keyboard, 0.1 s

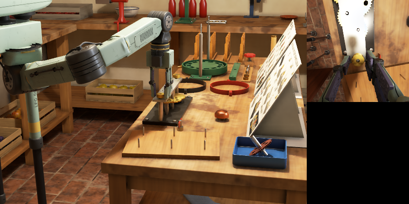R 18 486 1704, 0 100 0, 94 0 -33, 37. Base. Camera 603, 0 29 96, 100 1 0

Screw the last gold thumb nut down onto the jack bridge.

> q12
